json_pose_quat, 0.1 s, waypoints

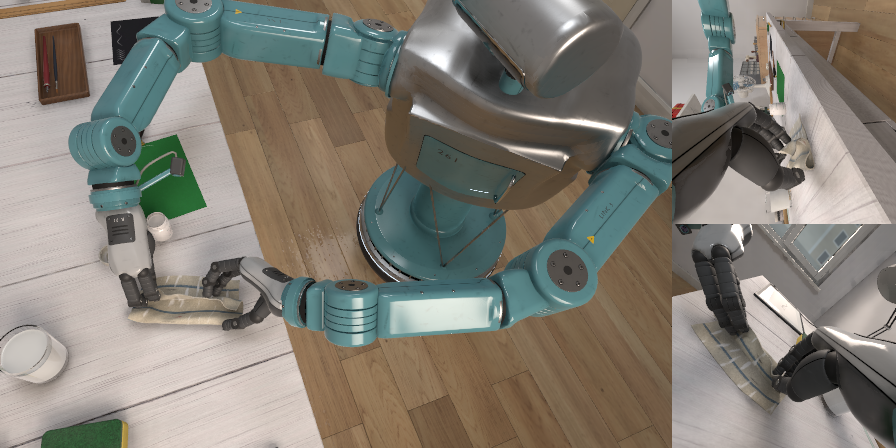R 700 -369 776, 21 16 -97, 78 58 26, 0, tips 15 43 122, 21 55 124, 4 54 124. L 675 -260 777, 53 -54 -66, 59 79 -17, 40, tips 15 -20 125, 21 -74 126, 4 -75 126. Camera 840 -50 1430, -49 -16 -86, -42 91 7
{"right": {"position": [0.700, -0.369, 0.776], "rotation": [0.057, 0.445, 0.886, 0.117], "gripper": 0.000, "thumb": [0.015, 0.043, 0.122], "index": [0.021, 0.055, 0.124], "middle": [0.004, 0.054, 0.124]}, "left": {"position": [0.675, -0.260, 0.777], "rotation": [0.362, 0.252, 0.875, -0.202], "gripper": 0.040, "thumb": [0.015, -0.020, 0.125], "index": [0.021, -0.074, 0.126], "middle": [0.004, -0.075, 0.126]}}

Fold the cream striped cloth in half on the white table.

{"right": {"position": [0.700, -0.369, 0.777], "rotation": [0.058, 0.447, 0.885, 0.117], "thumb": [0.016, 0.049, 0.121], "index": [0.021, 0.051, 0.123], "middle": [0.004, 0.053, 0.123]}, "left": {"position": [0.671, -0.262, 0.777], "thumb": [0.015, -0.020, 0.124], "index": [0.021, -0.073, 0.126], "middle": [0.004, -0.074, 0.126]}}
